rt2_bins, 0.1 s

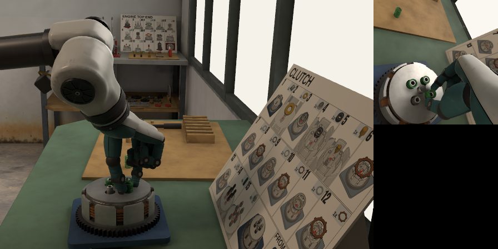R 475 -617 883, 2 0 -100, 88 48 1, 8, tips 15 30 124, 16 60 126, 7 44 64, -10 43 58, -22 41 53. Base. Camera 248 -1247 1175, 44 85 -28, 89 -45 4

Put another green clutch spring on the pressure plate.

0 128 128 131 128 128 128 209 128 128 128 128 130 128 128 128 130 128 127 130 128 128 130 128 128 128
